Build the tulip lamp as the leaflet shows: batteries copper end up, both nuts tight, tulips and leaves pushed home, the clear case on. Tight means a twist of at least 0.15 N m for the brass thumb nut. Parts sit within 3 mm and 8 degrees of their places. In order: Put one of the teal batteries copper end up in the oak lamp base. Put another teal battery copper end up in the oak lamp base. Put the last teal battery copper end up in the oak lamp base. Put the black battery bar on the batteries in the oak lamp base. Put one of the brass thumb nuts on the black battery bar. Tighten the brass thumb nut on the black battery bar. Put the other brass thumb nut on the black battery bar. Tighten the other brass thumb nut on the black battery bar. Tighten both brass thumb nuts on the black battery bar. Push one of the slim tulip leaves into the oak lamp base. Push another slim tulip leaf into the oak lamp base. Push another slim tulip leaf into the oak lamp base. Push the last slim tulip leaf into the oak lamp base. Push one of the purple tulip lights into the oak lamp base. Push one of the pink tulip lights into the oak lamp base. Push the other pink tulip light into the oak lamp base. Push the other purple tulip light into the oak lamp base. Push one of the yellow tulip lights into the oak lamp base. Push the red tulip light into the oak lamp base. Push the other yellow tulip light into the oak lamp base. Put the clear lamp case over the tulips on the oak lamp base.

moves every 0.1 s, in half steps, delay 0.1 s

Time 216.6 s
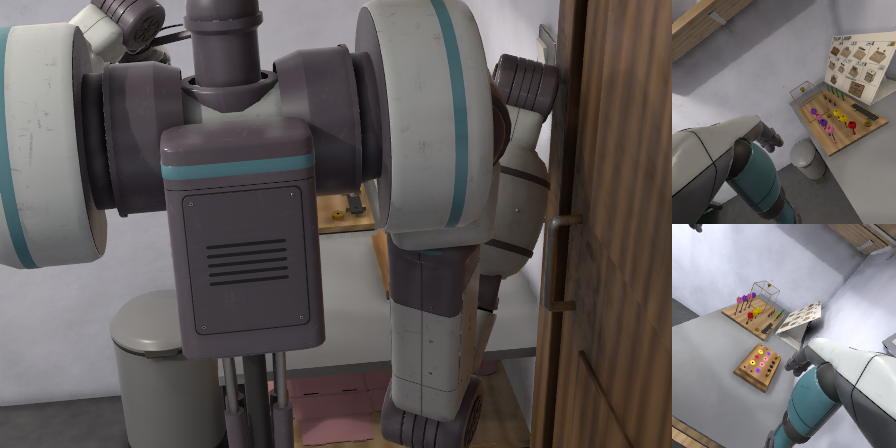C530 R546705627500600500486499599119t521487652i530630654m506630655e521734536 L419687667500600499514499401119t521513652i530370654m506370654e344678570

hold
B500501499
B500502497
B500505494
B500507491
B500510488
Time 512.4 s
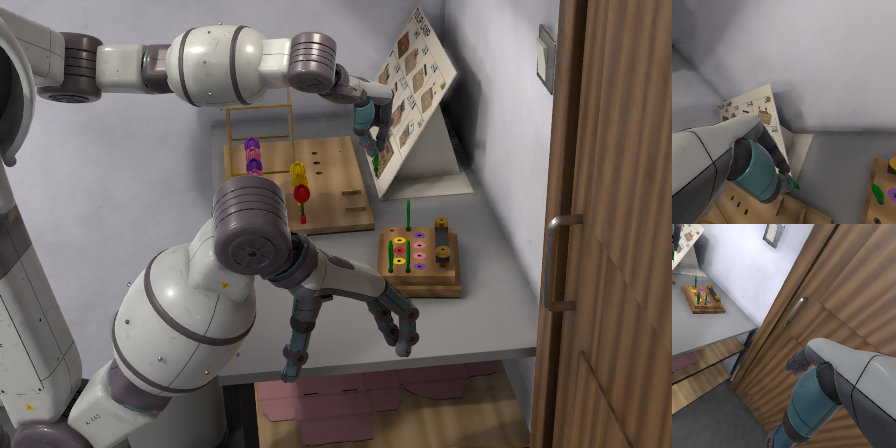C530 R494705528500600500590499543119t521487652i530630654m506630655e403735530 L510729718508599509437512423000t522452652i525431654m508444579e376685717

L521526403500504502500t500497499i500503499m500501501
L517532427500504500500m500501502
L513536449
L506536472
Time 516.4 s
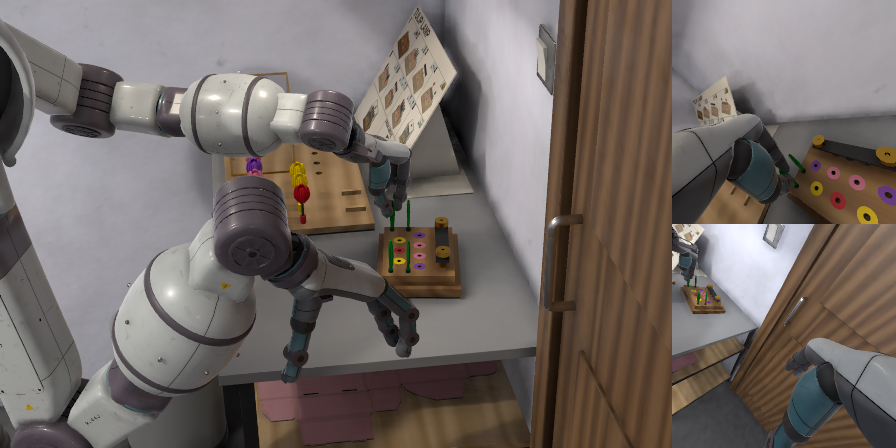C530 R494705528500600501590499543119t521487652i530630654m506630655e403735530 L514745697507600506435510425000t522454653i524429655m508445582e381694707

L498460502t500505500i499495500
L494452503500500502500t500509500i499491500m500502504
L481444510502502504500t500512500i499488500m500501506
L462440521501502506500t500513501i499488500m500500506e479472536
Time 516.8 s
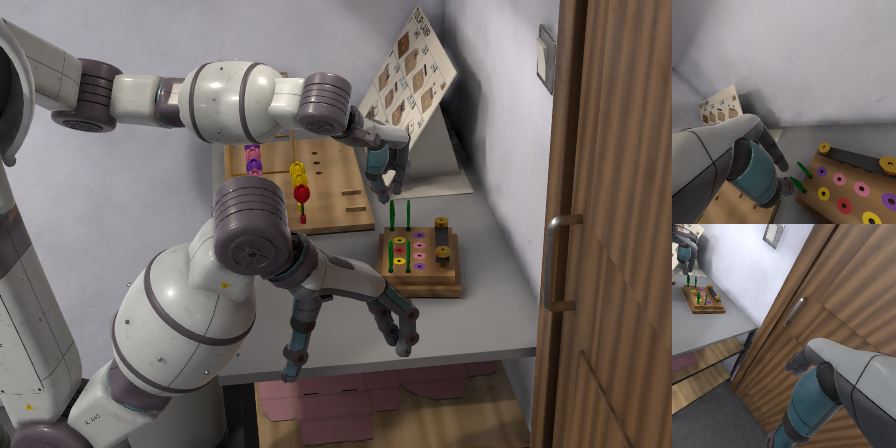C530 R494705527500600501590499543119t521487652i530630654m506630655e403735530 L513735697506600507434509425008t522462653i524421655m509446585e381691709

L435442534501502508500t500513501i498488500m500499505e455466548
L414448544503504508500t500510500i498491500m500499504e435464554
L401456553503504510500e421464557
L392468557503504512500m500500503e415462555
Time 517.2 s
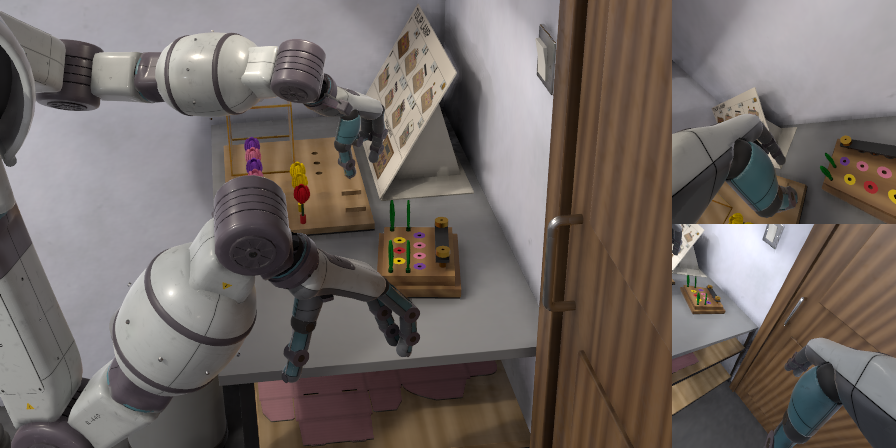C530 R494705528500600501590499543119t521487652i530630654m506630655e403735530 L496724706501600509432508427027t521475653i522409655m509445590e368684720

L390476556503504514500i500499500e409458552
L390480558503504514500
L388488558503504514500m500500501
L388498558503504512500
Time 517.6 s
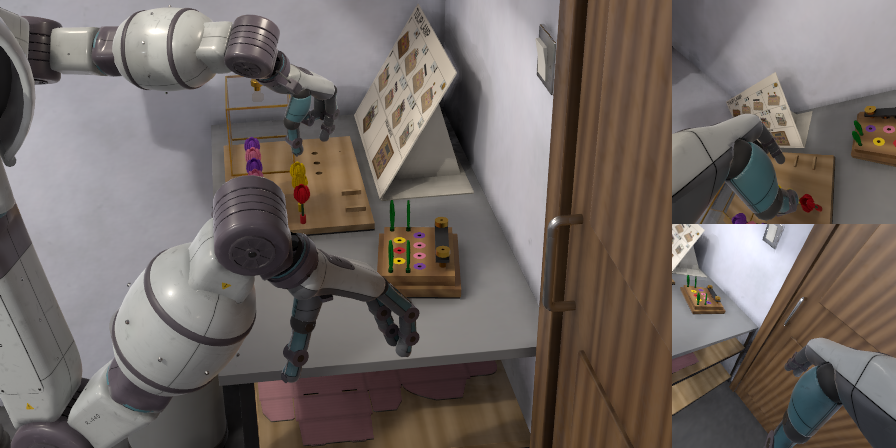C530 R494705528500600501590499543119t521487652i530630654m506630655e403735530 L473719718493599512430504429029t521476653i522408655m509446592e348675730

L397508555503504510500
L409520548503502510500
L433534534501502508500e438464515
L456540524501502506500
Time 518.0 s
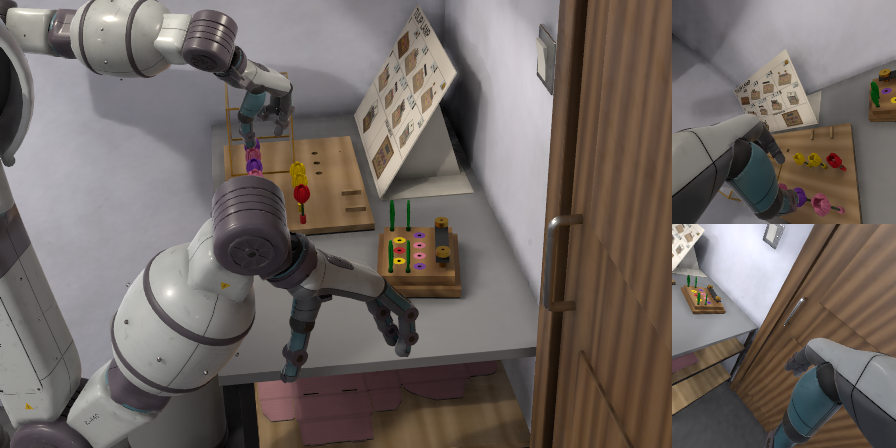C530 R493705528501600501590499543119t521487652i530630654m506630655e403735530 L454723728488598515428501431029t521476653i522408655m509446593e330666735

L477540514
L490534505
L498522500500500502500
L500510500
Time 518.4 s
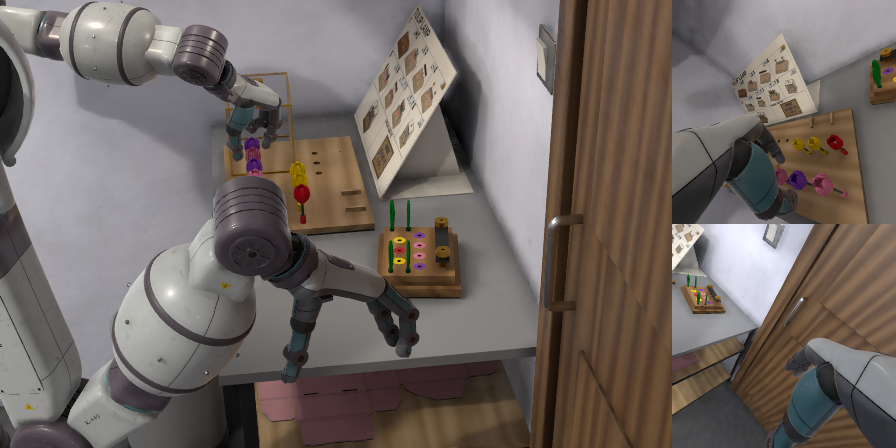C530 R494705528500600501590499543119t521487652i530630654m506630655e403735530 L450730729486598515427500431029t521476653i522408655m509446593e327666734

hold
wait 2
L500510500t500497500i500504500
L500522500500500498500t500496500i501506500
L500530500t500496500
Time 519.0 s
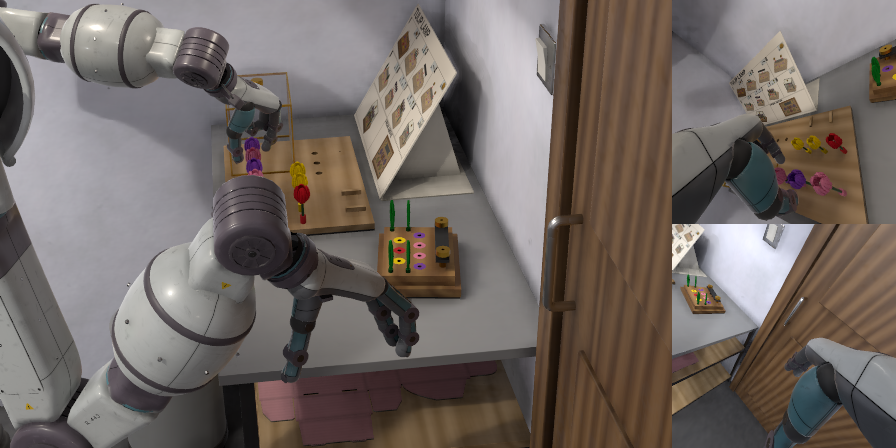C530 R494705528500600501590499543119t521487652i530630654m506630655e403735530 L451731730485598515427500431027t522475653i522409655m509446593e327667734

L500530500t500496500i501506500
L500524500i500505500
L500516500t500497500i500505500
L500508500t499497500i500505500
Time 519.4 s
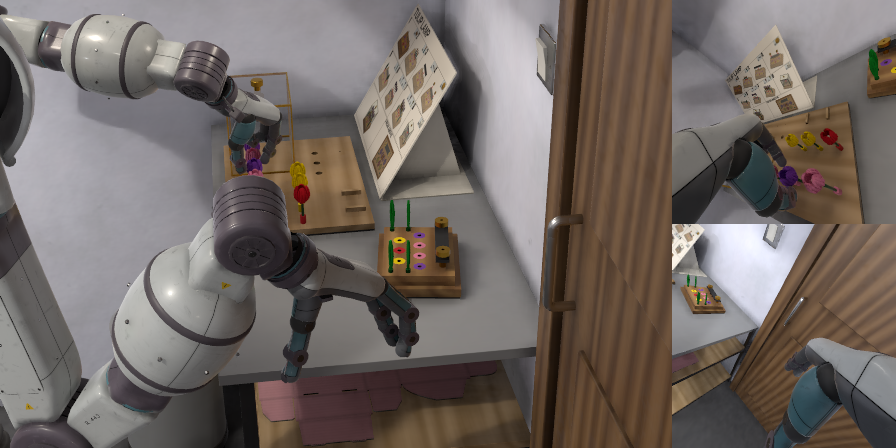C530 R494705528500600501590499543119t521487652i530630654m506630655e403735530 L451737730486598515427500431019t522470653i523416655m509446593e327669733

Lt500497500i501505500
L500502500500498500500t500496500i501505500
L500500500t500496500i501505500
Lt500501500i500501500
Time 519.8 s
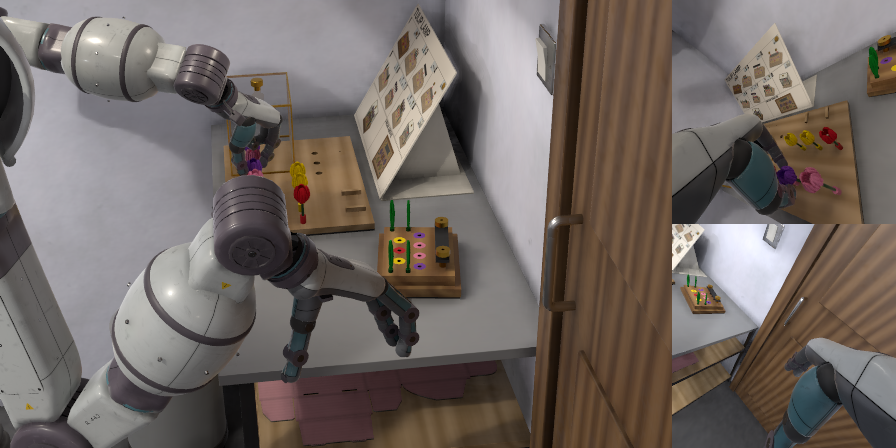C530 R494705528500600501590499543119t521487652i530630654m506630655e403735530 L451738730486598515428500431014t521467653i524421655m509446593e327669733

Lt500497499i500504498m500500499
Lt501493499i501507498m500500496
L500498500t501490498i501509498
L500488500i501508498m500500496
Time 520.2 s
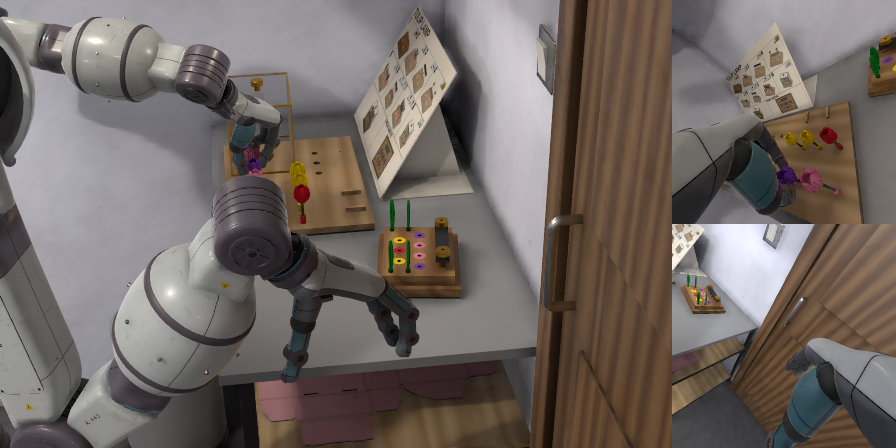C530 R494705528500600501590499543119t521487652i530630654m506630655e403735530 L451738730486598515428500431012t521467653i524423655m509445591e327669733

L500474500t501490498i501509498m500500496
L502456498500502500500m500500496
L508442497m500500496
L523426490m500500496e525482510
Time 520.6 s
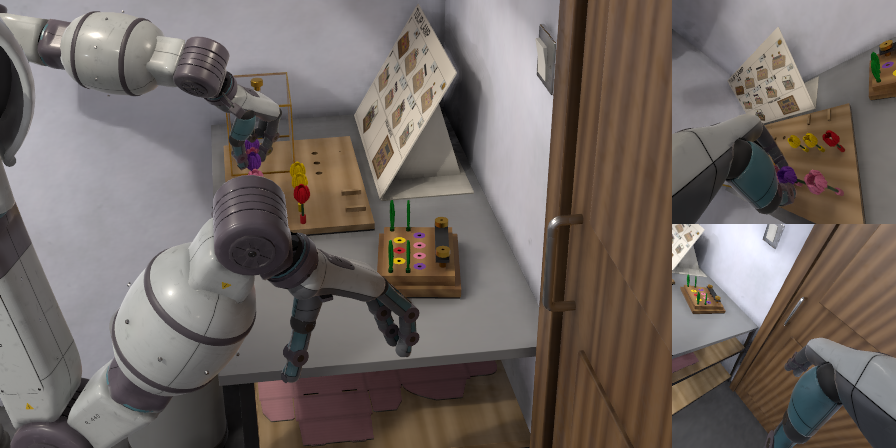C530 R494705528500600501590499543119t521487652i530630654m506630655e403735530 L451731729486598515427501431012t521466653i523423655m509445586e328667734

L540418480500502500500
L565418468500504500500m500500496
L582424459500504502500
L595434452500504502500
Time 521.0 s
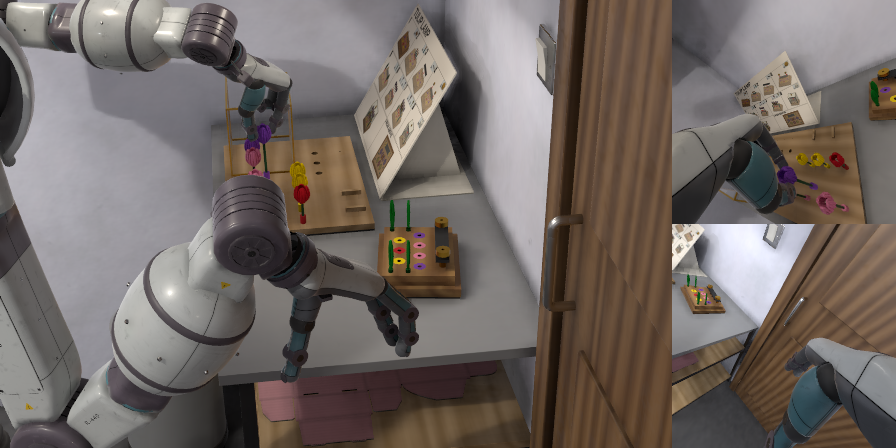C530 R493705528501600500590499543119t521487652i530630654m506630655e403735530 L461715724487598515426501433012t521466653i523423655m509445581e341668734

L603442449502504500500m500499498
L607454445502504500500e623514471
L609462446500506500500e623508467
L609470446e620506461
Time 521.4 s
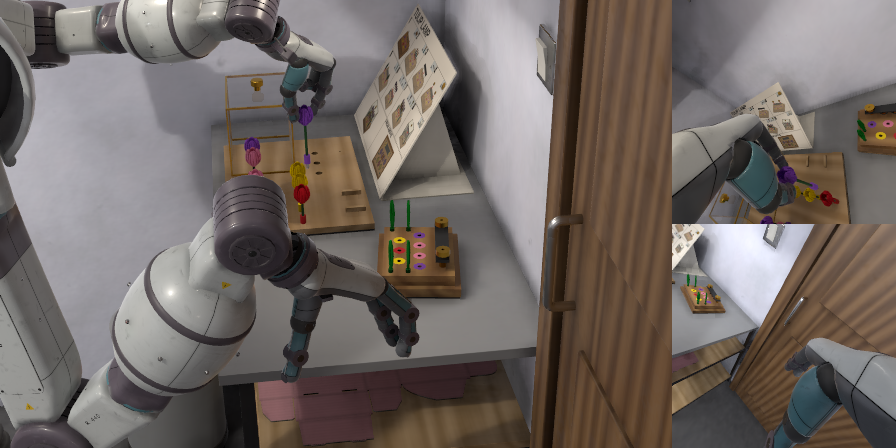C530 R494705528500600500590499543119t521487652i530630654m506630655e403735530 L483703714487598516424500435012t521466653i523423655m509444579e367671728

L610482442500506500500e617506454
L614490442502506498500e611502450
L613506444
L603528447502504498500
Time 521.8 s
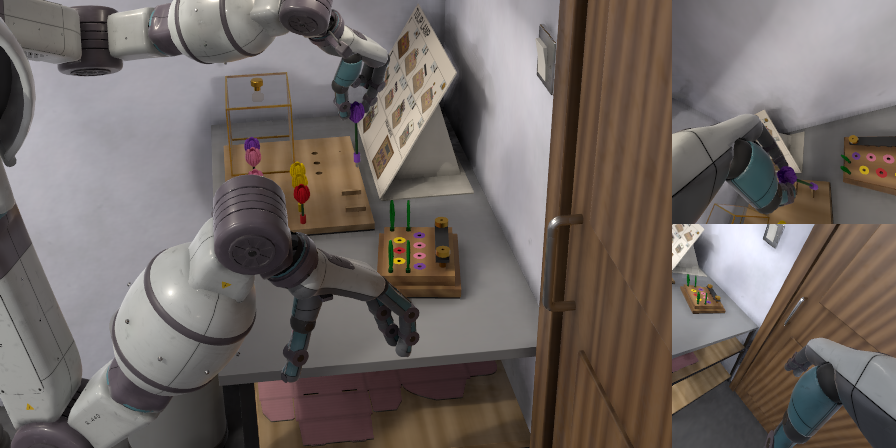C530 R494705528500600500590499543119t521487652i530630654m506630655e403735530 L506700702487598516422500438012t521466653i523423655m509444579e391672718

L591546454500504498500
L571566464500504498500
L552580475500504496500e527522462
L530582485
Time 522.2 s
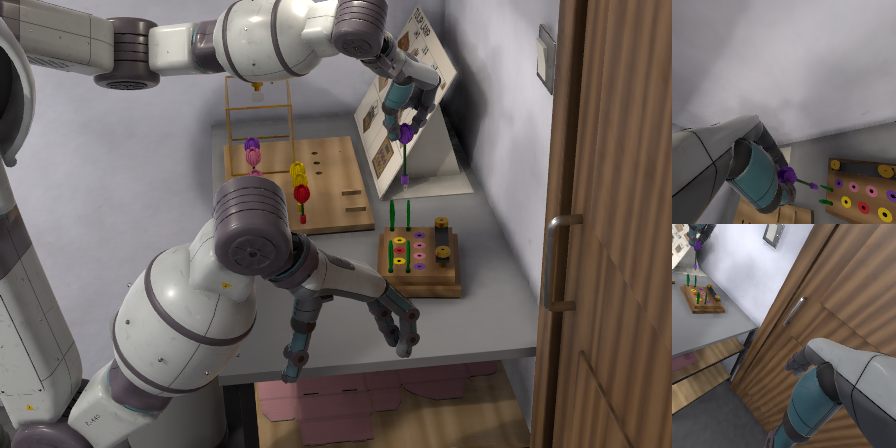C530 R494705527500600500590499543119t521487652i530630654m506630655e403735530 L524710693486598517420499440012t521466653i523423655m509444579e403675707

L514570495500502496500
L504558500500502498500
L500542500
L498522502
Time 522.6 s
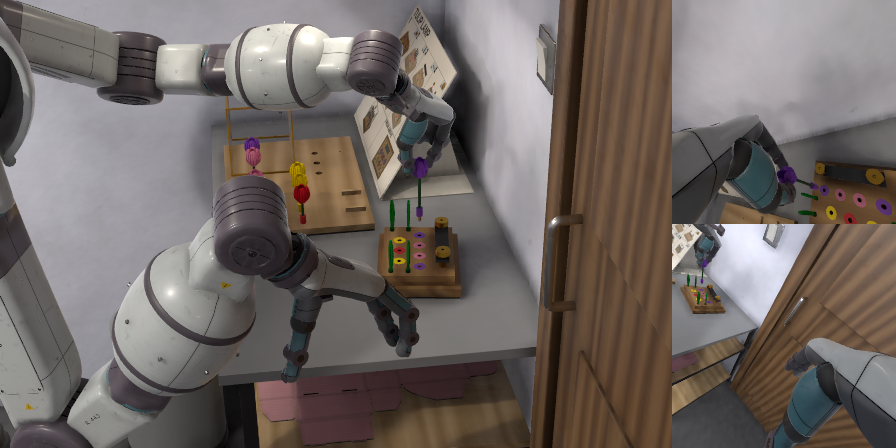C530 R494705528500600501590499543119t521487652i530630654m506630655e403735530 L527724692487598517419500441012t521466653i523423655m509444579e403680704

L500510502
hold
hold
hold
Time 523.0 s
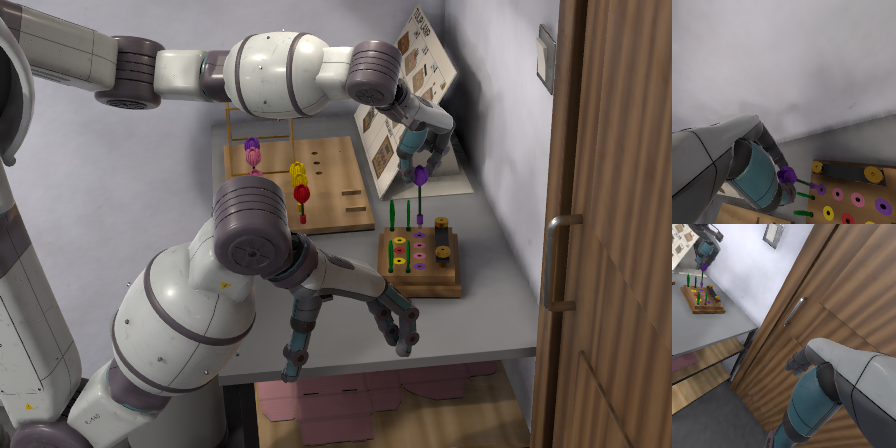C530 R494705528500600501590499543119t521487652i530630654m506630655e403735530 L527726692488598517419501441012t521466653i523423655m509444579e403680704

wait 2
L498502498
L498506498
L498510498
L500510500
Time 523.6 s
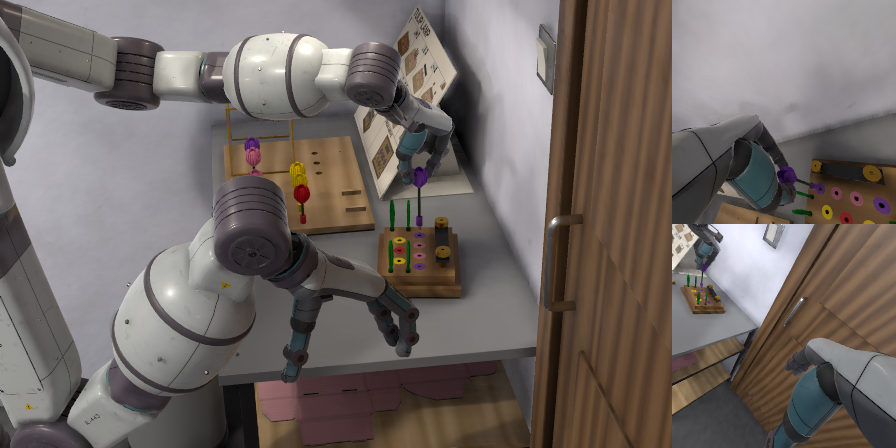C530 R494705528500600501590499543119t521487652i530630654m506630655e403735530 L527727692488598517419501441012t521466653i523423655m509444579e402681703

L500510500
L500508500
L498508498
L500508500
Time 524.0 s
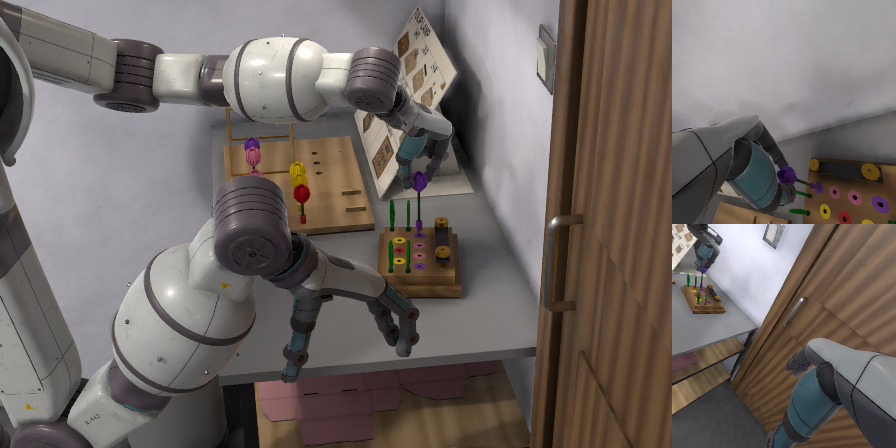C530 R494705528500600501590499543119t521487652i530630654m506630655e403735530 L527729691488598517419500441012t521466653i523423655m509444579e402681703

L500510500
L500510500
L500510500
L500508500
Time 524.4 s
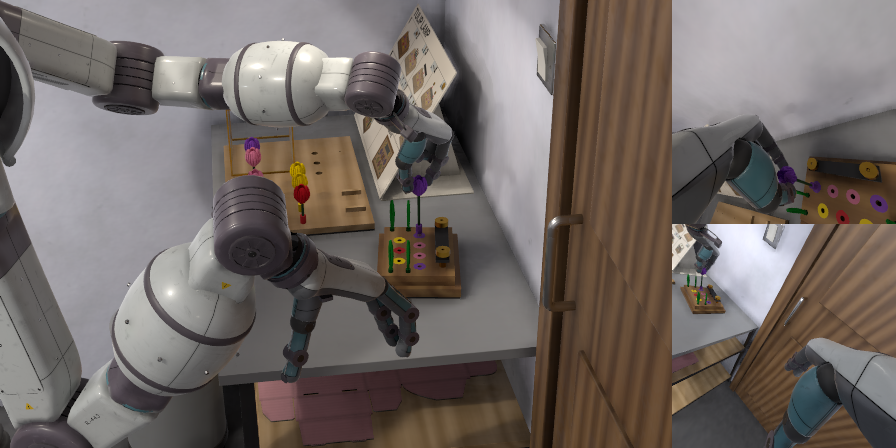C530 R494705528500600501590499543119t521487652i530630654m506630655e403735530 L527731691488598517419501441012t521466653i523423655m509444579e402682702

L500506500
L500506500
hold
L500504500
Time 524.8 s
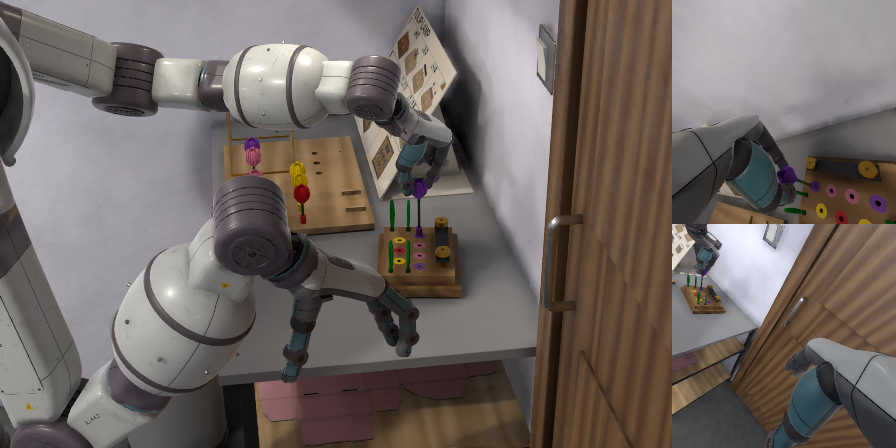C530 R494705528500600501590499543119t521487652i530630654m506630655e403735530 L527732691488598517419501441012t521466653i523423655m509444579e402683702

hold
hold
L500500500
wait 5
Lt501494499i501506499
L500502500t500499500i500501500
Lt500501500i500499500
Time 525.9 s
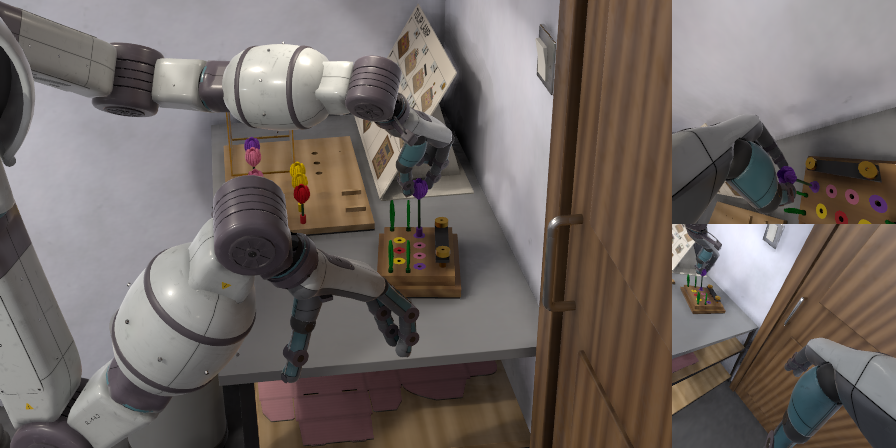C530 R494705528500600501590499543119t521487652i530630654m506630655e403735530 L527732691488598517419501441013t521466653i523422655m509444579e402683702

L500498500
L500488500t500501500
L500476500t500502500i500499500
L500462500t500504500i499497499
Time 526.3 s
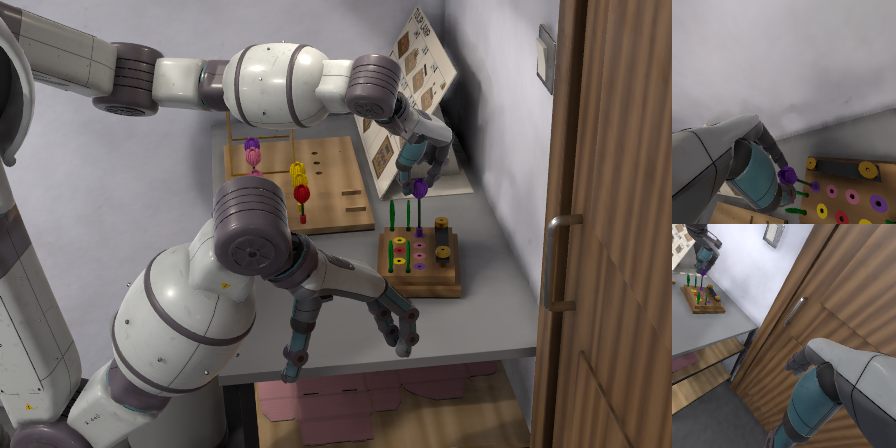C530 R494705528500600501590499543119t521487652i530630654m506630655e403735530 L527730691488598517419501441015t521468653i523421655m509444579e402682703

L496454502t501507500i499490499m500499504
L486448505t500510500i498488499m500502508
L469450511i499490500m500500507
L444456519t500504500m500500507
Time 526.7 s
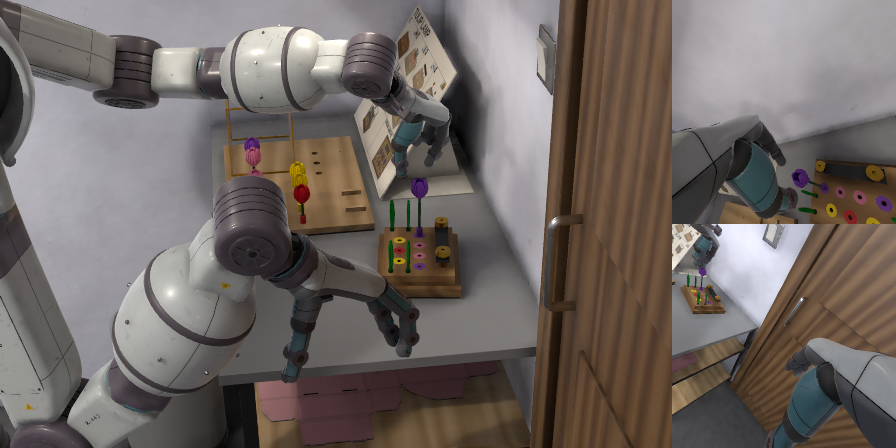C530 R494705527500600501590499543119t521487652i530630654m506630655e403735530 L524719692489598517419501441029t521477653i522409654m509445585e400680706

L421464529t501500500m500500507e437490553
L400476535e418492559
L390484540t500499500e402492559
L382494542t500499500e392494557
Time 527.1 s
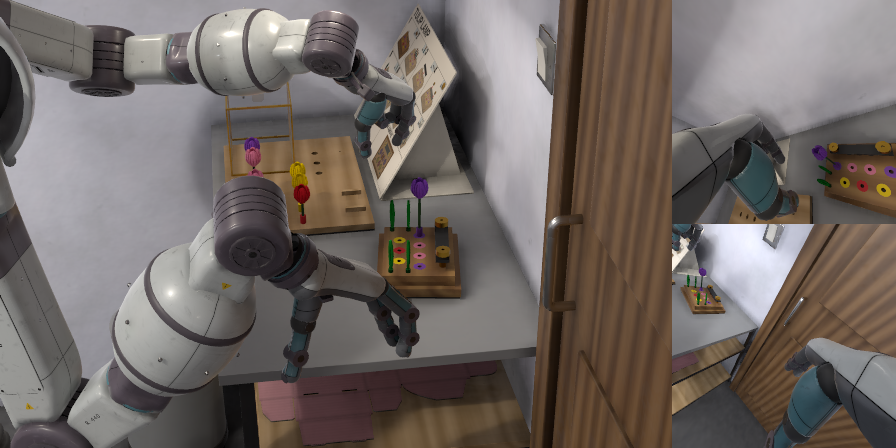C530 R494705528500600501590499543119t521487652i530630654m506630655e403735530 L505714699489598518419502441030t522477653i522408655m509445592e383678717

L382498544e389490554
L380508541e385486548
L382512542e382480544
L382516542e380472539
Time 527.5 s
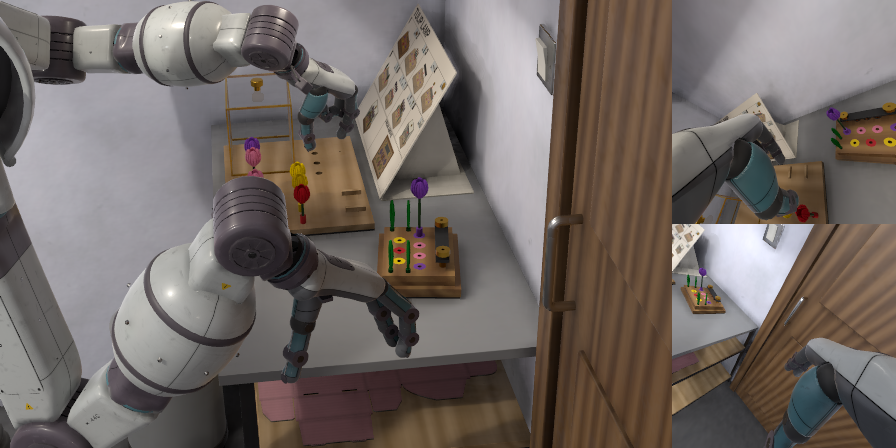C530 R494705528501600501590499543119t521487652i530630654m506630655e403735530 L480714708489598518419502441029t522476653i522408655m509445592e359675728

L384526542
L394532539
L409538534
L432548524
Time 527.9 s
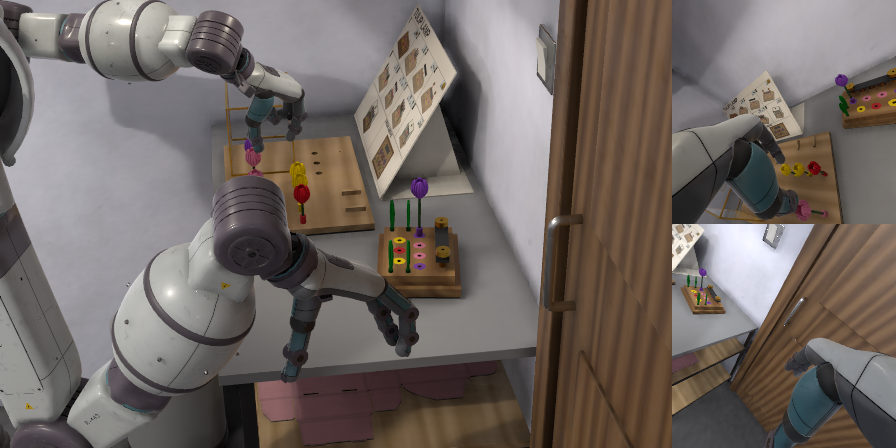C530 R493705528501600501590499543119t521487652i530630654m506630655e403735530 L458720715489598517419501441029t522476653i522408655m509445592e335669733

L454550516
L477544508
L492532503500500502500
L500520500
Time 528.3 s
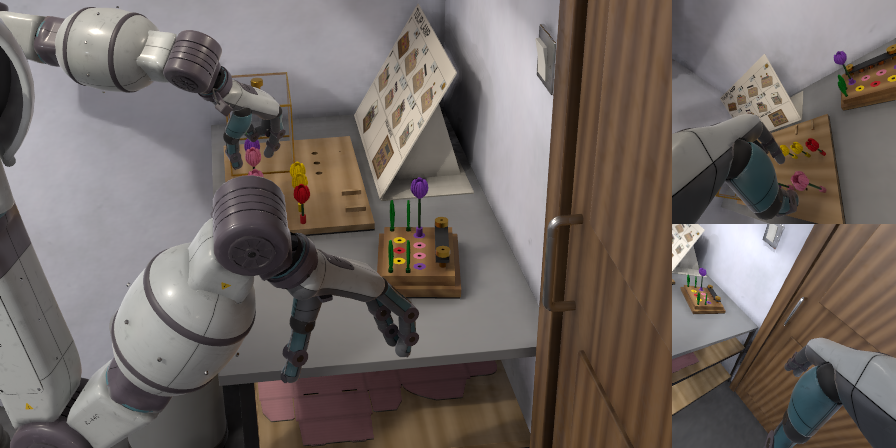C530 R494705528500600501590499543119t521487652i530630654m506630655e403735530 L452729718488598517419501441029t522476653i522408655m509445592e328668733

L500510500
hold
hold
hold
L502512500t500497500i500503500
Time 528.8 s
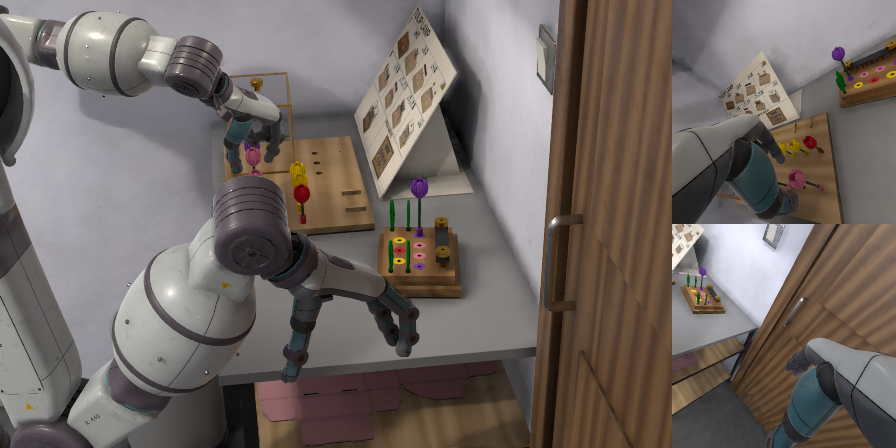C530 R494705528500600501590499543119t521487652i530630654m506630655e403735530 L452730718488598517419500441029t522476653i522408655m509445592e328669733

L502522500t500495500i501505500
L502530500498500500500e502506498
L502528500t499496500i500505500e502504498
L500524500t500496500i500504500
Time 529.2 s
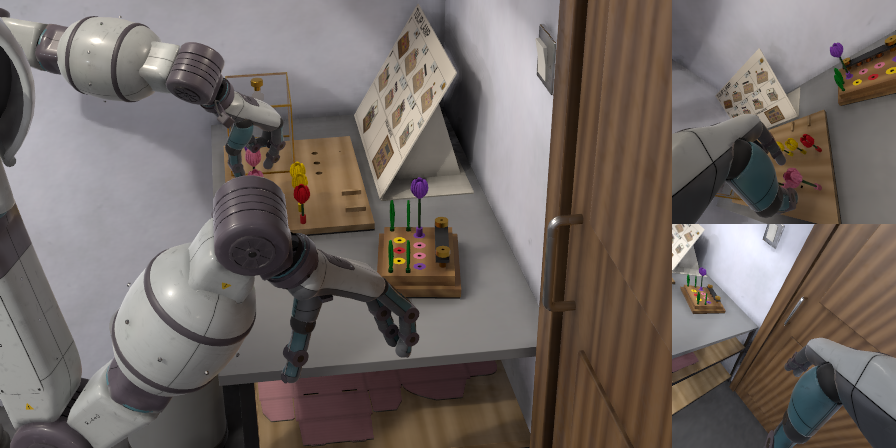C530 R494705528500600501590499543119t521487652i530630654m506630655e403735530 L452735718488598516419500441023t522472653i523412655m509445592e328670733

L500516500i500504500
Lt500496500i500505500
Lt500496500
Lt500496500i501505500
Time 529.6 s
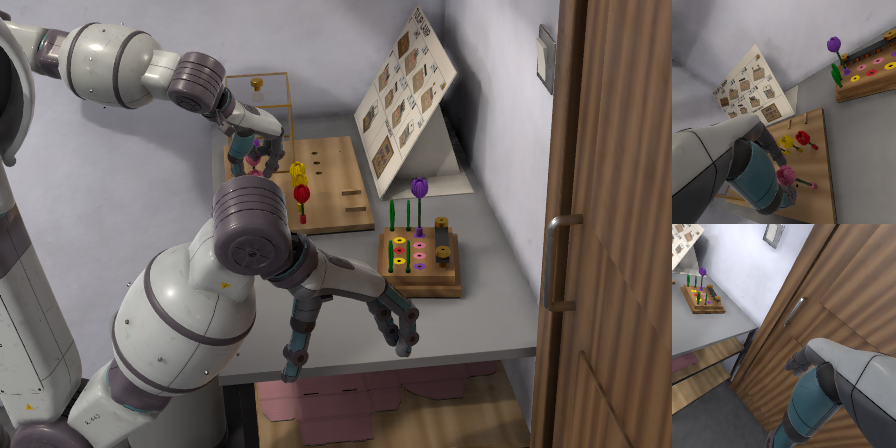C530 R494705528500600501590499543119t521487652i530630654m506630655e403735530 L452738718488598516419500441016t522468653i523417655m509445592e328671732

Lt500496500i501505500
Lt500501500i500501500
Lt500497499i500503499
Lt501493498i501506498m500500497
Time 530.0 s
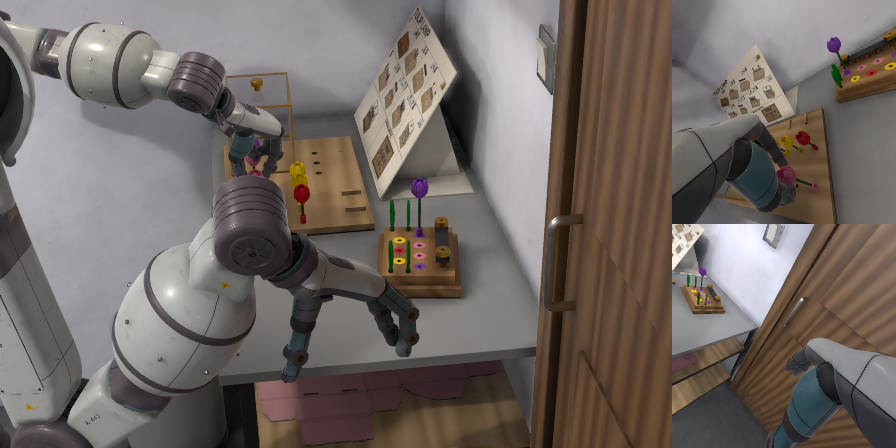C530 R494705528500600501590499543119t521487652i530630654m506630655e403735530 L452738718488598516419500441014t521467654i523420655m509445592e328671732

L500498500t501490498i501508498m500501496
L500488500
L502474500t501491498i501508498m500500496
L508456497t501491498m500500496
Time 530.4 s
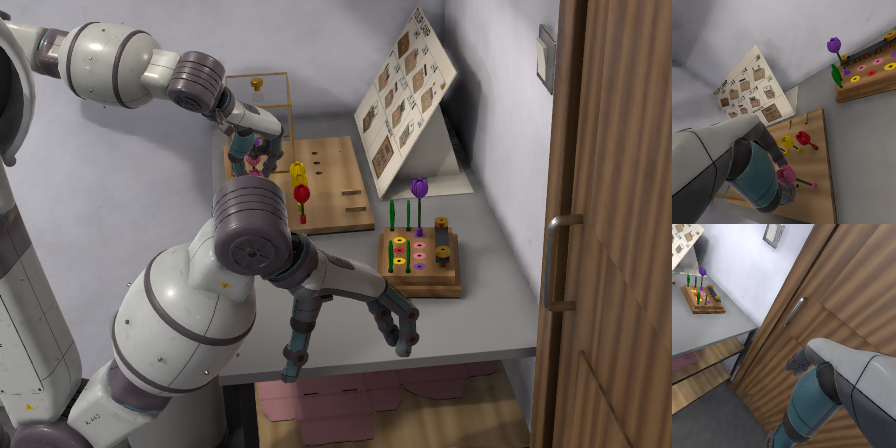C530 R494705528500600501590499543119t521487652i530630654m506630655e403735530 L452736718488598516419500441011t522465653i523421655m509446589e328670733

L519444492m500500496
L544442480500502500500m500500496
L567446466500504502500
L592452456500504502500m500500496e602528483
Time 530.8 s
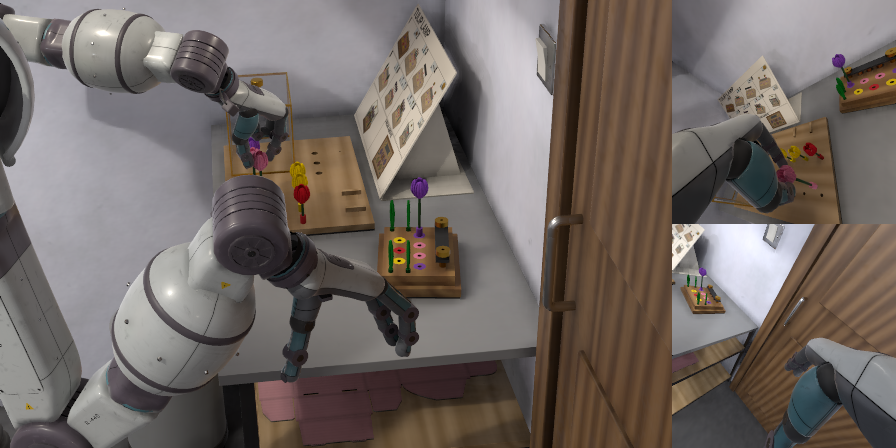C530 R493705528501600500590499543119t521487652i530630654m506630655e403735530 L458725715488598516419500442011t521465653i523421654m509446584e337672732

L607458449502506500500e617528476
L615468446502506500500m500499497e623528467
L615476444500506500500e622528461
L617480444500506498500e620520457
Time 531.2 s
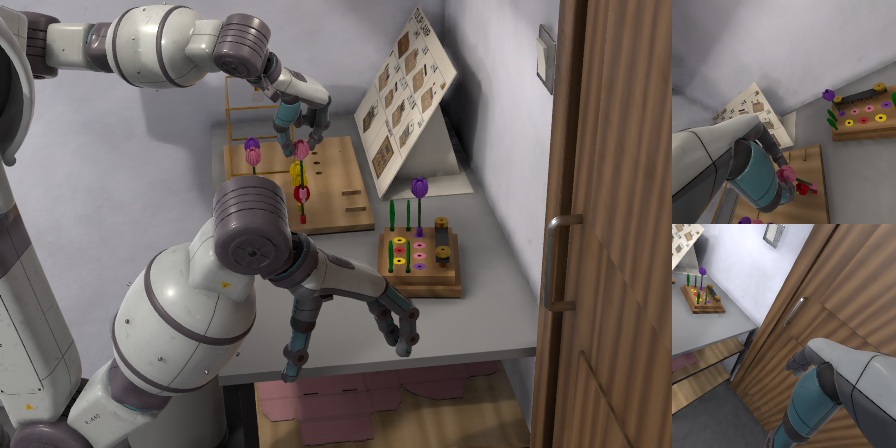C530 R494705528500600500590500543119t521487652i530630654m506630655e403735530 L481717704488598517417499445011t521465653i523421654m509445580e363677726

L617486444500506498500e617514452
L617492444502506498500e613508446
L615498444502506498500e608506443
L609510446500506498500e596506442
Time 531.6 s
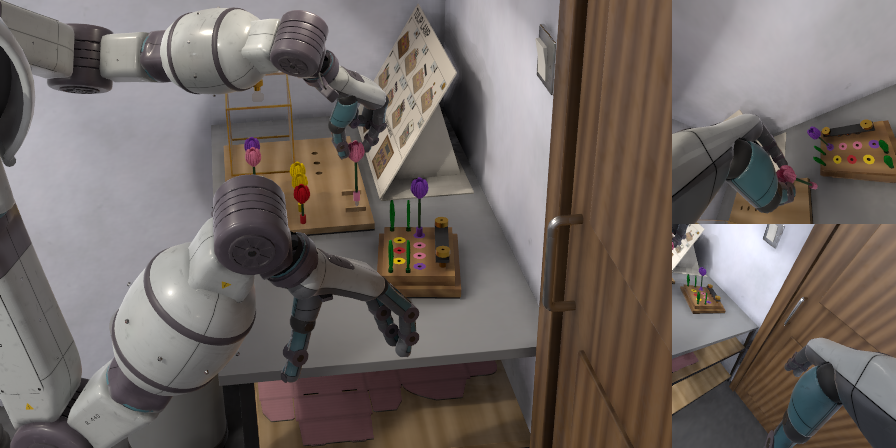C530 R494705528500600500590499543119t521487652i530630654m506630655e403735530 L505715693489598517414499448012t521465653i523421654m509445579e387679715

L599522453500506498500e581506443
L577532465e558506453
L552542475500502496500
L525546488
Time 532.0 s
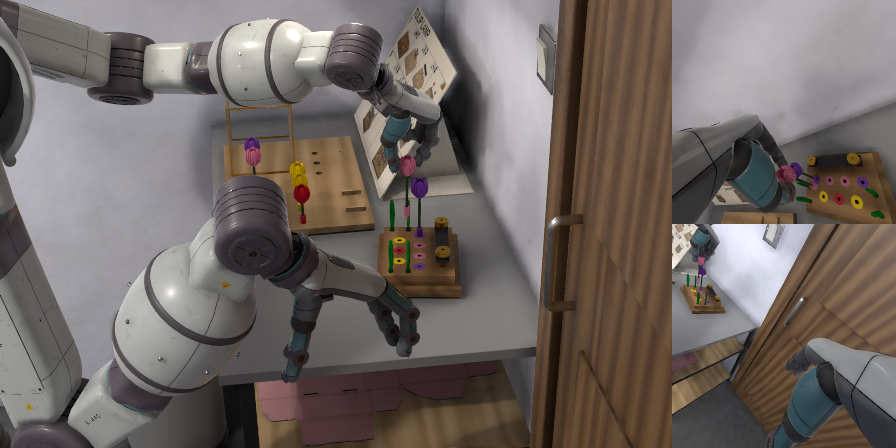C530 R494705527500600500590499543119t521487652i530630654m506630655e403735530 L524719684489598518413499451012t521465653i523421654m509445579e402680704

L508536497
L500522502
L498512502
L500504502
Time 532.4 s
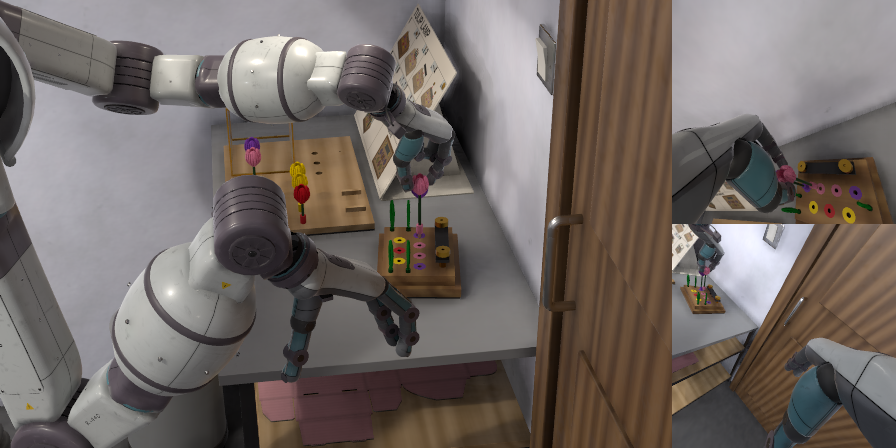C530 R494705528500600501590499543119t521487652i530630654m506630655e403735530 L526726683490598518413500451012t521465653i523421654m509445579e401682703

L500502500
hold
hold
hold
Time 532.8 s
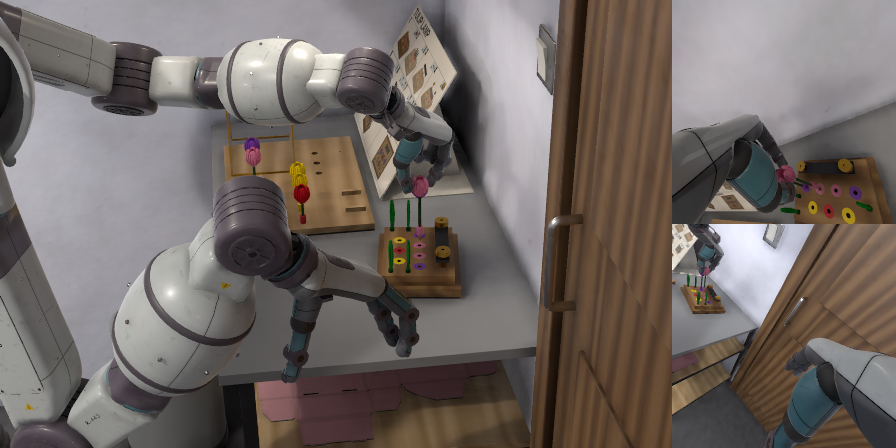C530 R494705528500600501590499543119t521487652i530630654m506630655e403735530 L526726683491598518413500451012t521465653i523421654m509445579e401683703

L500502500
L500506500
L500508500
L498510500
L498508500
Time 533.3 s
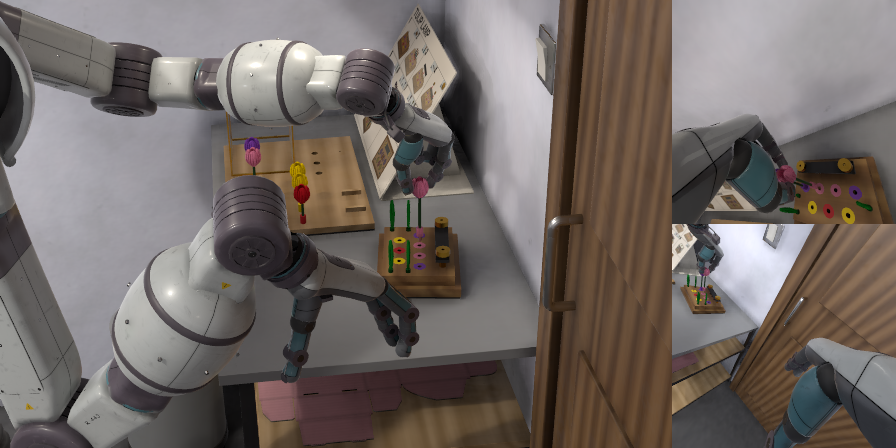C530 R494705528500600501590499543119t521487652i530630654m506630655e403735530 L526727683490598518413500451012t521465653i523421654m509445579e401683703

L498508500
L500508500
L500510498
L500510498
